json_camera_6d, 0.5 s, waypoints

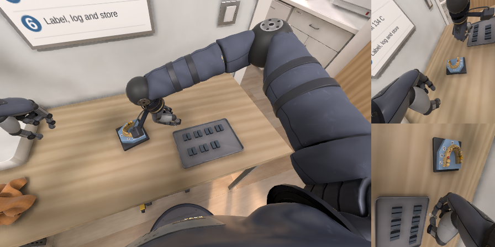R -30 2 560, 77 32 56, -61 7 79, 0, tips 18 36 106, 19 55 107, 7 45 65, -10 43 58, -22 41 53. L -400 19 414, -1 58 81, -43 74 -53, 11, tips 15 -29 124, 15 -66 126, 6 -43 74, -10 -40 66, -21 -39 59. Base. Camera 551, 0 -58 -81
{"right": {"position": [-0.030, 0.002, 0.560], "rotation": [-0.209, 0.946, -0.246, -0.608, 0.071, 0.790], "gripper": 0.000, "thumb": [0.018, 0.036, 0.106], "index": [0.019, 0.055, 0.107], "middle": [0.007, 0.045, 0.065], "ring": [-0.010, 0.043, 0.058], "little": [-0.022, 0.041, 0.053]}, "left": {"position": [-0.400, 0.019, 0.414], "rotation": [0.904, 0.350, -0.244, -0.427, 0.736, -0.526], "gripper": 0.011, "thumb": [0.015, -0.029, 0.124], "index": [0.015, -0.066, 0.126], "middle": [0.006, -0.043, 0.074], "ring": [-0.010, -0.040, 0.066], "little": [-0.021, -0.039, 0.059]}, "base": [0.000, 0.000, 0.000]}

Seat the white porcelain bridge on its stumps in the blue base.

{"right": {"position": [-0.115, 0.009, 0.561], "rotation": [-0.660, 0.749, -0.055, -0.550, -0.431, 0.715], "gripper": 0.000, "thumb": [0.018, 0.040, 0.105], "index": [0.019, 0.051, 0.105], "middle": [0.007, 0.045, 0.065], "ring": [-0.010, 0.043, 0.057], "little": [-0.021, 0.041, 0.053]}, "left": {"position": [-0.400, 0.019, 0.414], "rotation": [0.904, 0.350, -0.244, -0.427, 0.736, -0.526], "gripper": 0.011, "thumb": [0.015, -0.028, 0.124], "index": [0.015, -0.066, 0.125], "middle": [0.006, -0.044, 0.074], "ring": [-0.010, -0.040, 0.066], "little": [-0.021, -0.039, 0.059]}, "base": [0.000, 0.000, 0.000]}
